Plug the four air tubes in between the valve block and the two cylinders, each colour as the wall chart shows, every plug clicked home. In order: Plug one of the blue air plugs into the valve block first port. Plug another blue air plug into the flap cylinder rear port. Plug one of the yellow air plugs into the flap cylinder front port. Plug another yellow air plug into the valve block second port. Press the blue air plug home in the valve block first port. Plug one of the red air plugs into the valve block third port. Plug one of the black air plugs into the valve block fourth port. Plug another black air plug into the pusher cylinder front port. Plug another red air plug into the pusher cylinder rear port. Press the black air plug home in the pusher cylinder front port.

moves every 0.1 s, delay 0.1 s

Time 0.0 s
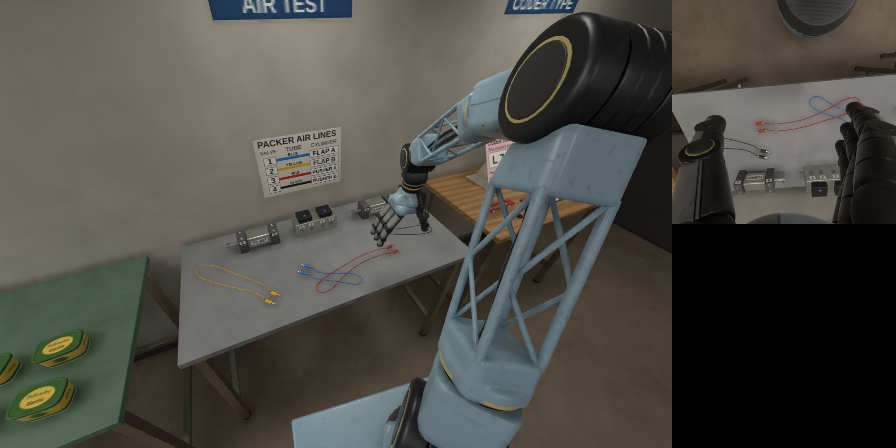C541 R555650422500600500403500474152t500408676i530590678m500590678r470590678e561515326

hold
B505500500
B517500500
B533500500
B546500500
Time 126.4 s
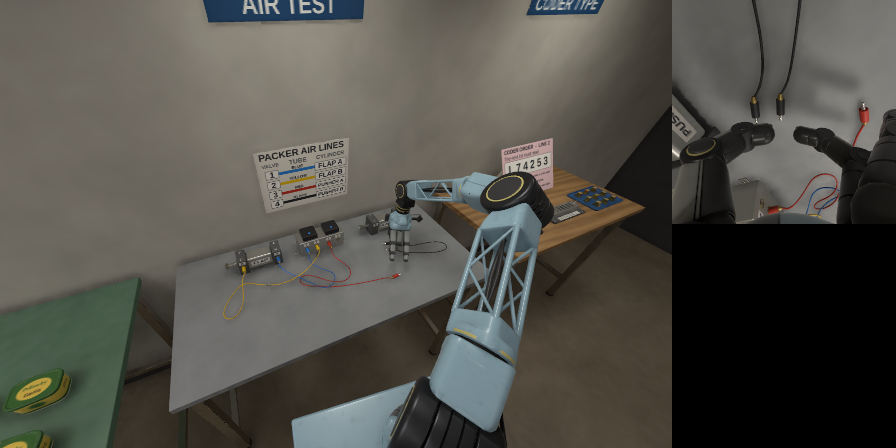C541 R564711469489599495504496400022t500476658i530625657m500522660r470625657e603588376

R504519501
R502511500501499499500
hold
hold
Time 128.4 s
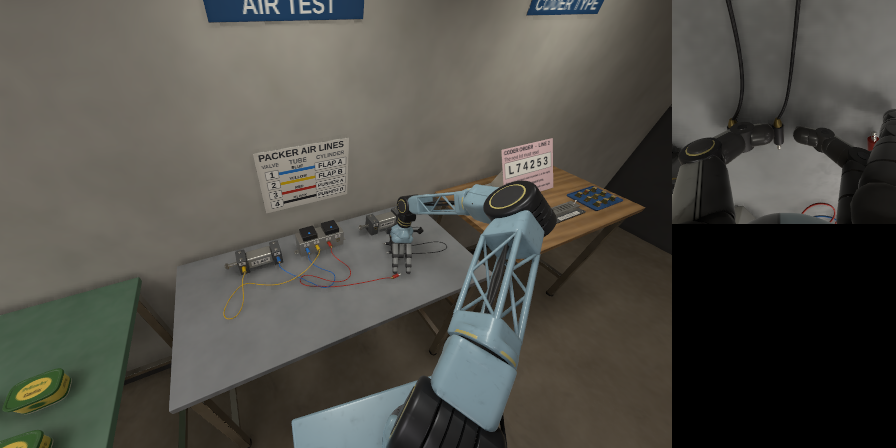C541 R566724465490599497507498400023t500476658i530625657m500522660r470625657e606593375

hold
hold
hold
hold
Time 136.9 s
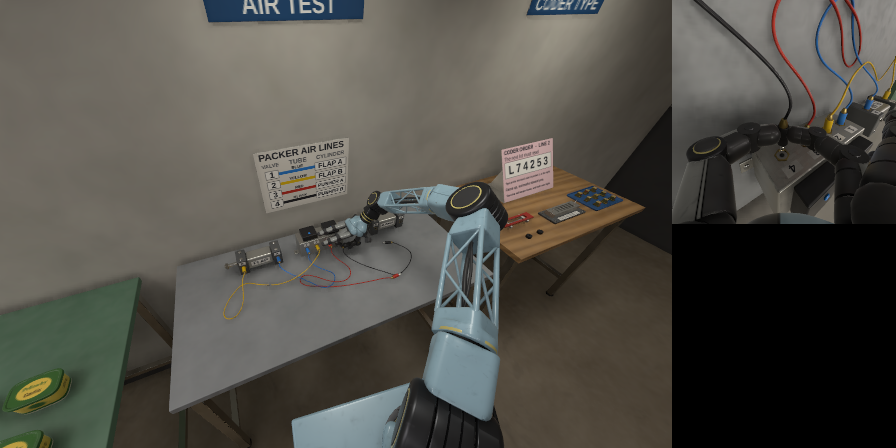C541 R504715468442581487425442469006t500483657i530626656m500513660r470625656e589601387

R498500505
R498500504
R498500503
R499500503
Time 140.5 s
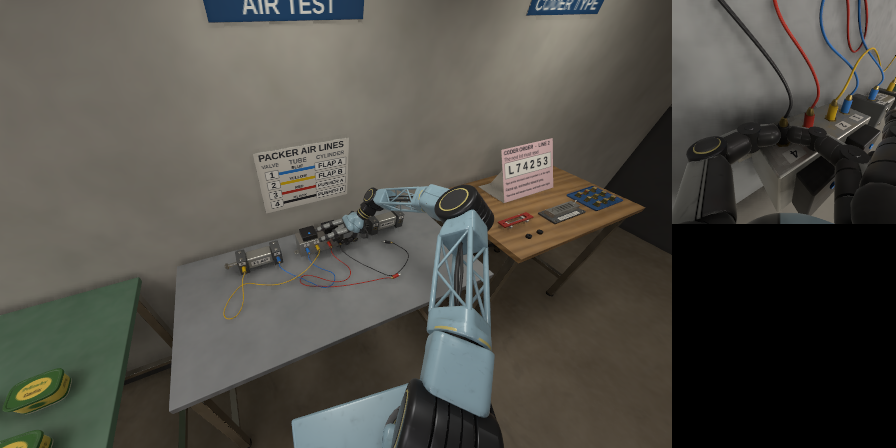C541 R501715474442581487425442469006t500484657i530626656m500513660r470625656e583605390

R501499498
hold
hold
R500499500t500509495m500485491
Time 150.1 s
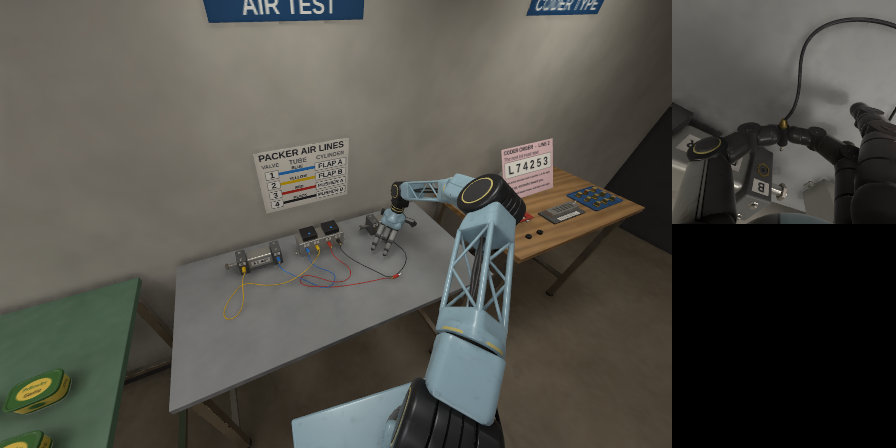C541 R560716482488599501446494416006t500484658i530595676m500513660r470595676e593592383

R492498502499517500500
R492498503499517501500
R491497504498517501500
R492498505498517501500
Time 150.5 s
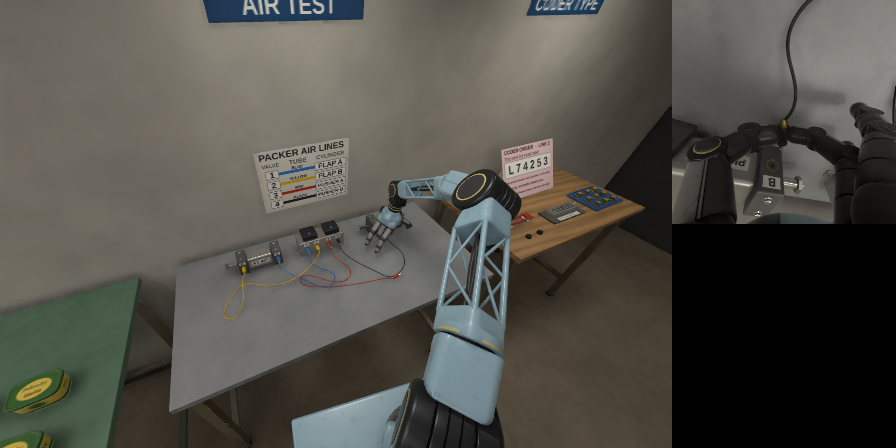C541 R557715483487599502427492432006t500484658i530595676m500513660r470595676e589590384

R491500505499517500500
R492500505499515500500
R493499505499513501500
R495500505500510501500
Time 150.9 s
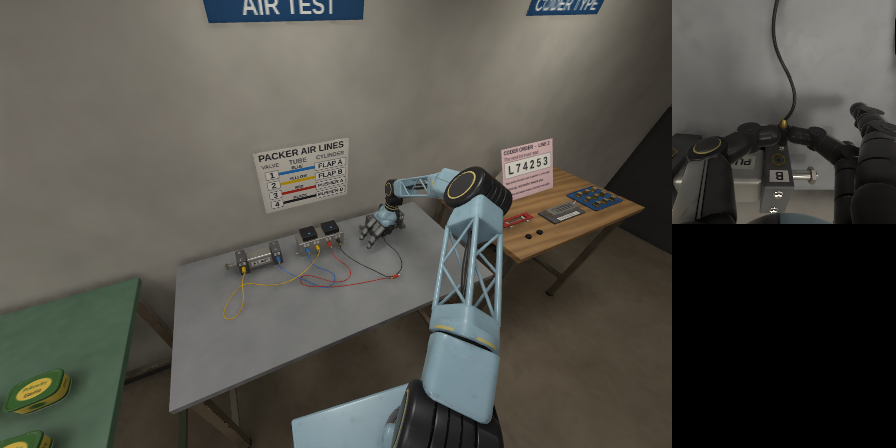C541 R553715486488599503413490452006t500484658i530595676m500513660r470595676e584589386

R496501504500507500500
hold
hold
hold
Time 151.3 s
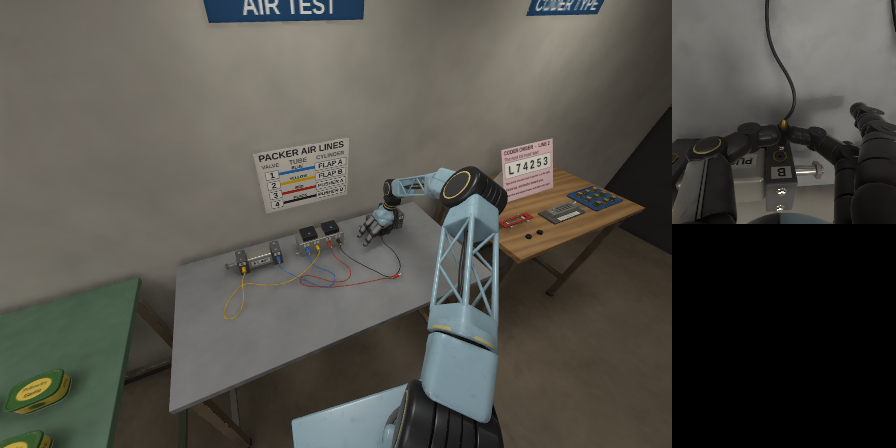C541 R552715487487599503409490460006t500484658i530595676m500513660r470595676e582589386

hold
R499499502
R499499503499500500500
R499499504
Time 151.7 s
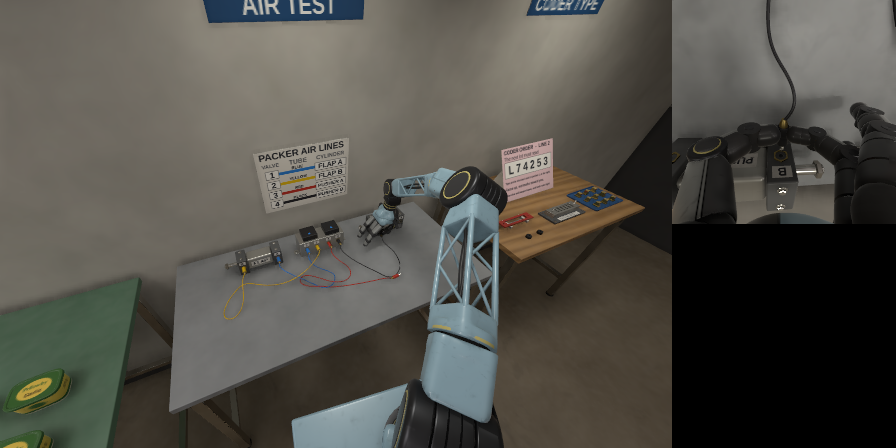C541 R552715487487599503409490459006t500484658i530595676m500513660r470595676e582589387

R498499504499500499500
R498499503
R498499504
R499500504
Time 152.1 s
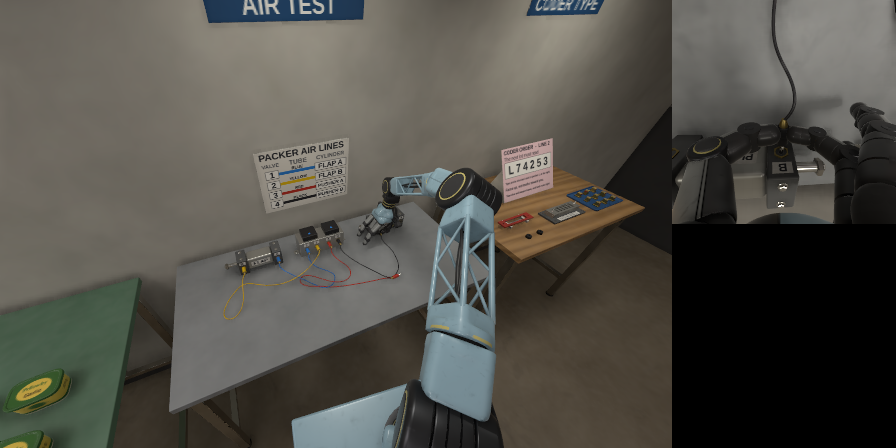C541 R551715489488599502409490460006t500484658i530595676m500513660r470595676e580591388

R498500503
R498500503
R499499503
R499500503
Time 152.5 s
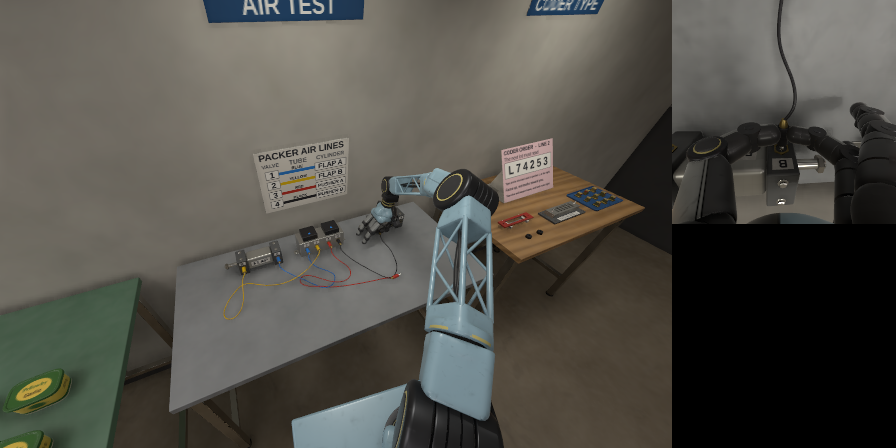C541 R550715490488599502409490460006t500484658i530595676m500513660r470595676e579592389

R498500504
R498500505
R498499504
R499498503
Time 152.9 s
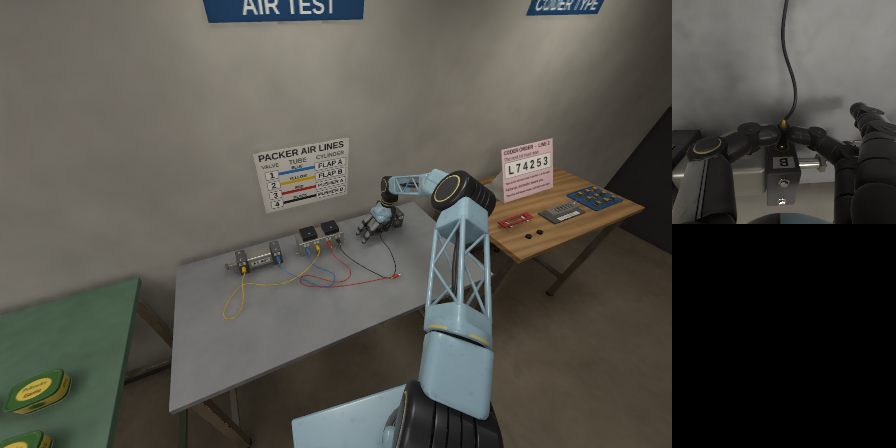C541 R550715491488599502409490460006t500484658i530595676m500513660r470595676e578593389

hold
hold
hold
R498498503
R498498504
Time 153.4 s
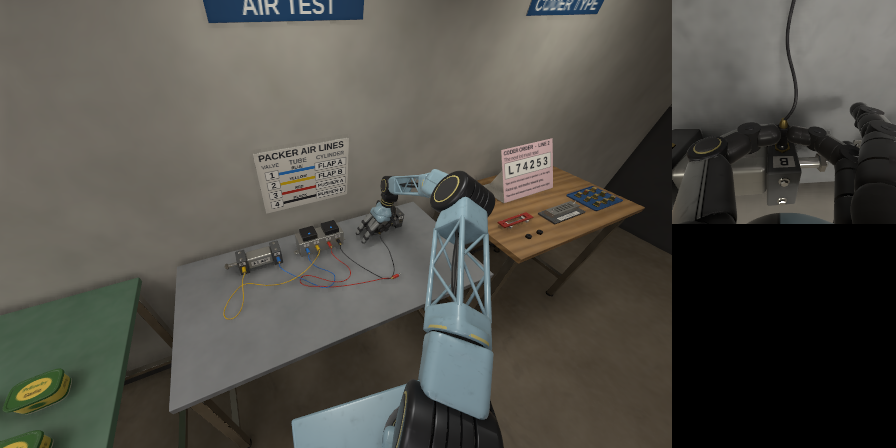C541 R550715492488599502409490460006t500484658i530595676m500513660r470595676e578594390

R497498505
R497498506
R497498506
R497498507
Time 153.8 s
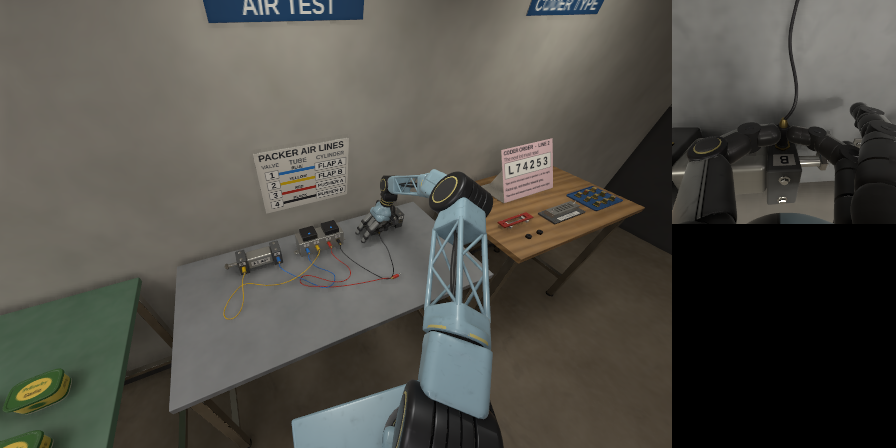C541 R549715493488599502409490460006t500484658i530595676m500513660r470595676e577595390

R497498507
R496498508m500477484r500499500
hold
R497497507
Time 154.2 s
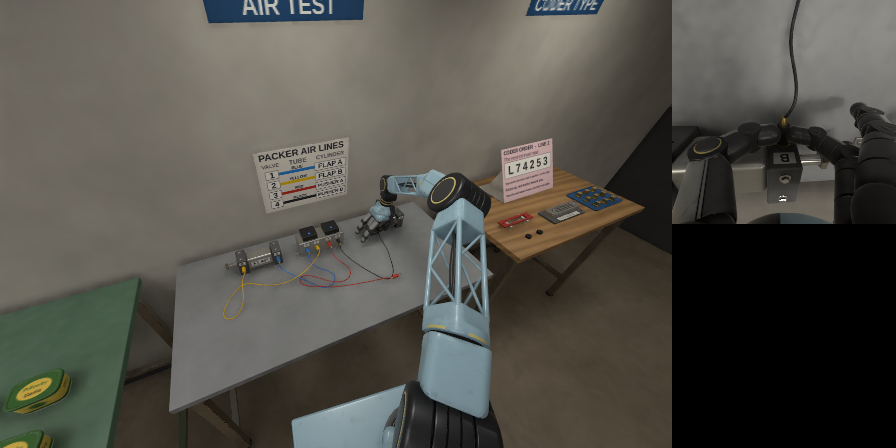C540 R549715494488599502409490460006t500484658i530595676m500513660r470595676e576596391

R497497507
hold
R497497506
hold
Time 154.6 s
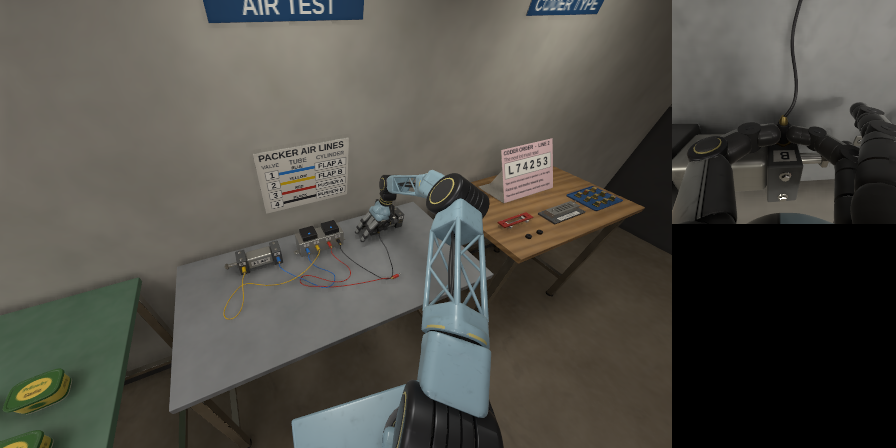C541 R549715494488599502409490460006t500484658i530595676m500513660r470594676e576596391

hold
R498497503
R499497502
R499497501
R500497500
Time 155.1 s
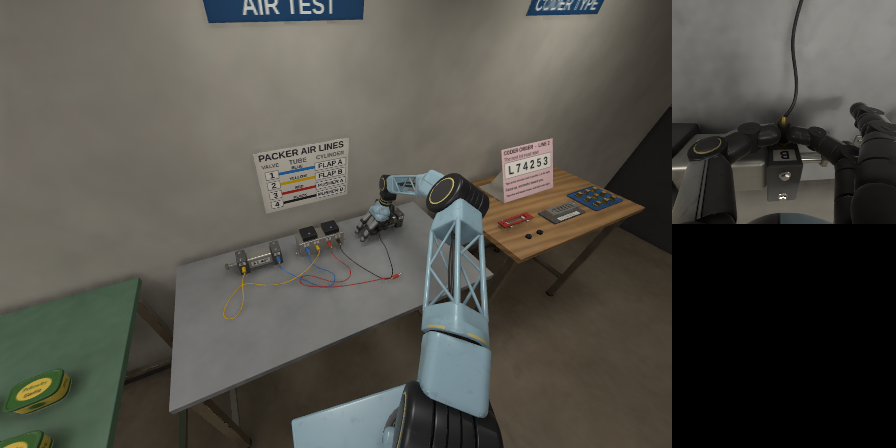C541 R549715494488599502409490460006t500484658i530595676m500513660r470594676e576596391

R500497499
R500497498
hold
R500498498
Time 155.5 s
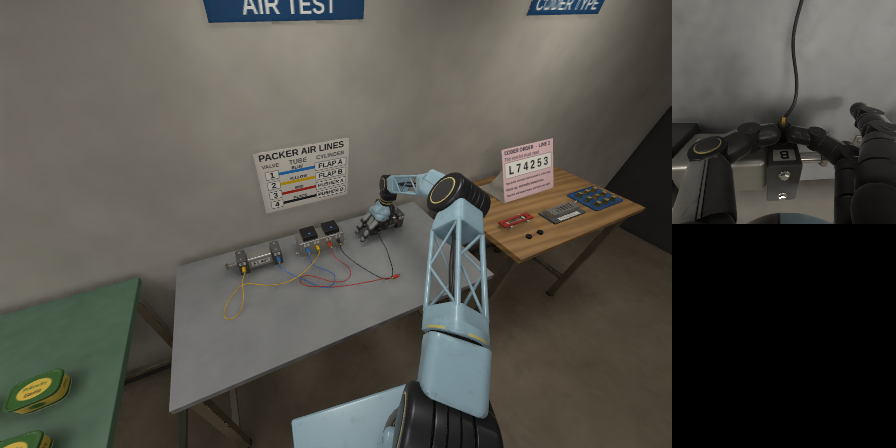C541 R549715494488599502409490460006t500483659i530595676m500513660r470594676e576596390

hold
Rt500514490m500478485
Rt500511493m500483489
R500498499t500504498m500494497
Rt500499500m500500501
Rm500501500
R500500500t500499500
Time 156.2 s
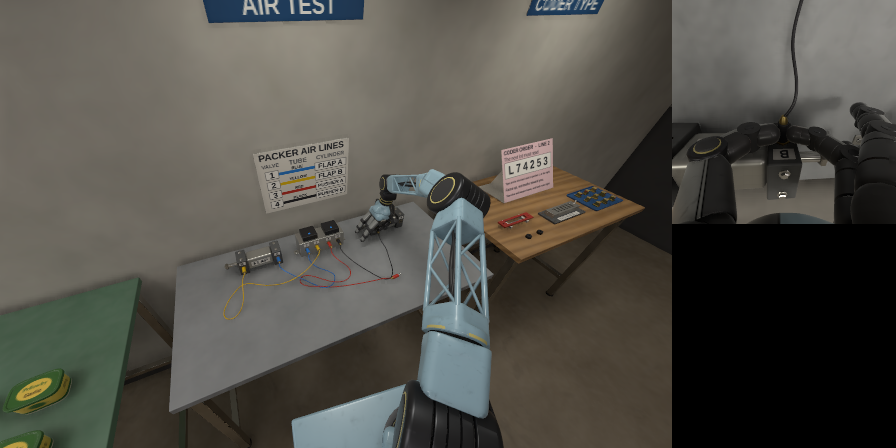C541 R549715494488599502409490460008t500483659i530595676m500513661r470594676e576596391

Rt500499500m500502499
Rt500496500i500502499m500504500r500502499
Rt500492500i500511494m500507500r500511495
Rt500494500i500517491m500507500r500516491
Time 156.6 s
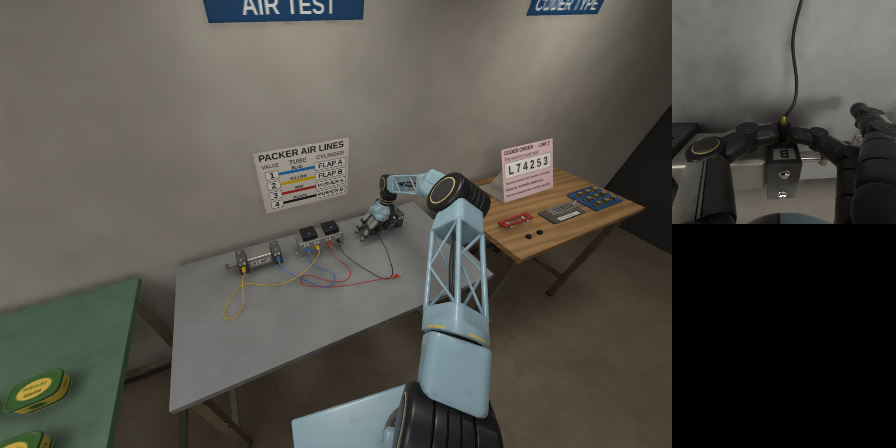C541 R549715494488599502409490460013t500480659i530596675m500516660r470596675e576595391

Rt500497499i500517490r500517490
Ri500515490m500502500r500515490
Ri500513491r500511492
Ri500509493r500509493
